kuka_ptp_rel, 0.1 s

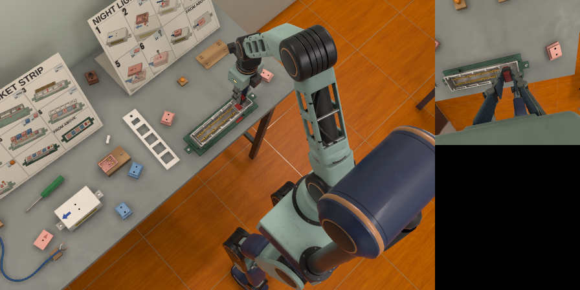R joints 9 32 -9 118 9 31 -26, 437 -121 86, 0 0 -100, 3 -100 0, 23. Torso joints 386. Base. Camera 26 489 1467, 23 -29 -93, -69 -72 6

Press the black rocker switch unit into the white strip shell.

PTP_REL {A1 0.11, A2 0.38, A3 0.18, A4 0.33, A5 0.12, A6 -0.71, A7 -0.09}
GRIP(14.0)
